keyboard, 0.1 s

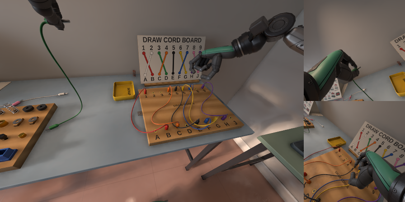R 193 198 365, -28 95 -13, -61 -7 79, 13, tips 17 27 107, 17 67 108, 6 44 74, -10 40 66, -22 39 59. L -184 25 255, -24 76 60, 30 65 -70, 1, tips 15 -35 124, 16 -57 126, 6 -45 62, -10 -43 56, -22 -41 51. Base. Camera 1166, 4 68 73, 100 -6 0

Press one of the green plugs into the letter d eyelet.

R> x1 L> d11 f16 w4 k2 q2 l1 x1
